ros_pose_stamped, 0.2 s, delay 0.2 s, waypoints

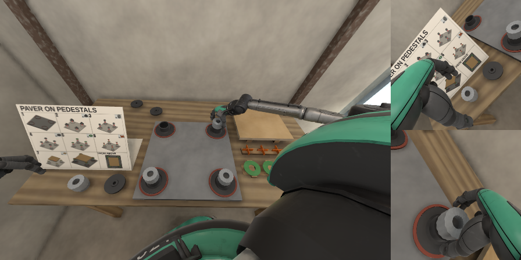R 488 -403 74, 0 -1 -100, 100 3 0, 76, tips 15 1 125, 24 92 126, 6 92 125, -10 41 66, -21 39 60. L 400 298 232, 0 0 -100, -71 70 0, 84, tips 15 2 124, 23 -96 126, 6 -96 125, -10 -40 66, -21 -39 59. Base. Head -28 45. Camera 98 -38 585, 58 -33 -74, -47 -88 3
right_pose: {position: {x: 0.4884, y: -0.4034, z: 0.0736}, orientation: {x: 0.698, y: 0.716, z: -0.003, w: 0.001}}
right_gripper: {position: 0.0759}
right_thumb: {thumb_x: 0.0147, thumb_y: 0.0013, thumb_z: 0.1245}
right_index: {index_x: 0.0242, index_y: 0.0922, index_z: 0.1259}
right_middle: {middle_x: 0.0064, middle_y: 0.0921, middle_z: 0.1255}
right_ring: {ring_x: -0.0097, ring_y: 0.0406, ring_z: 0.0664}
right_little: {little_x: -0.0210, little_y: 0.0389, little_z: 0.0598}
left_pose: {position: {x: 0.4005, y: 0.2980, z: 0.2317}, orientation: {x: -0.386, y: 0.922, z: -0.002, w: 0.000}}
left_gripper: {position: 0.0836}
left_thumb: {thumb_x: 0.0153, thumb_y: 0.0024, thumb_z: 0.1245}
left_index: {index_x: 0.0234, index_y: -0.0960, index_z: 0.1255}
left_middle: {middle_x: 0.0060, middle_y: -0.0964, middle_z: 0.1251}
left_ring: {ring_x: -0.0098, ring_y: -0.0398, ring_z: 0.0660}
left_little: {little_x: -0.0212, little_y: -0.0390, little_z: 0.0592}
base: {forward: 0.0000, left: 0.0000, turn_left: 0.000}
head: {pan: -0.487, tilt: 0.785}

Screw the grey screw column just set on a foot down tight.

right_pose: {position: {x: 0.4901, y: -0.4046, z: 0.0747}, orientation: {x: 0.495, y: 0.869, z: 0.000, w: -0.001}}
right_gripper: {position: 0.0757}
right_thumb: {thumb_x: 0.0147, thumb_y: 0.0011, thumb_z: 0.1246}
right_index: {index_x: 0.0238, index_y: 0.0928, index_z: 0.1258}
right_middle: {middle_x: 0.0064, middle_y: 0.0929, middle_z: 0.1254}
right_ring: {ring_x: -0.0097, ring_y: 0.0407, ring_z: 0.0665}
right_little: {little_x: -0.0212, little_y: 0.0394, little_z: 0.0590}
left_pose: {position: {x: 0.4006, y: 0.2975, z: 0.2319}, orientation: {x: -0.386, y: 0.922, z: -0.002, w: 0.000}}
left_gripper: {position: 0.0849}
left_thumb: {thumb_x: 0.0154, thumb_y: 0.0028, thumb_z: 0.1244}
left_index: {index_x: 0.0233, index_y: -0.0959, index_z: 0.1255}
left_middle: {middle_x: 0.0061, middle_y: -0.0966, middle_z: 0.1251}
left_ring: {ring_x: -0.0098, ring_y: -0.0398, ring_z: 0.0661}
left_little: {little_x: -0.0210, little_y: -0.0390, little_z: 0.0593}
base: {forward: -0.0004, left: 0.0003, turn_left: -0.001}
head: {pan: -0.473, tilt: 0.785}
